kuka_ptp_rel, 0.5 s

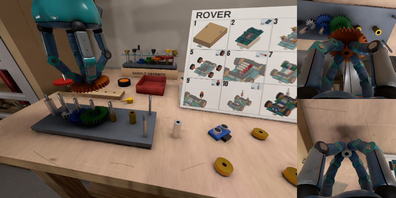R joints 39 120 -74 116 105 -50 -27, 250 -578 41, 0 0 -100, 86 51 0, 10, tips 0 -11 123, 11 0 123, 0 12 123, -12 0 123. L joints 81 39 -61 114 -90 100 35, 376 91 133, 0 0 -100, 58 -82 0, 14, tips 0 14 121, 14 0 122, 0 -13 122, -15 0 122. Torso joints 405. Base. Head -5 31. Camera 167 -8 200, 85 -8 -52, -9 -100 0

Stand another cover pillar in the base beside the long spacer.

R: GRIP(0.0)
L: PTP_REL {A1 0.48, A2 -4.76, A3 -2.04, A4 -2.28, A5 -2.04, A6 -1.00, A7 2.20}
L: GRIP(0.5)
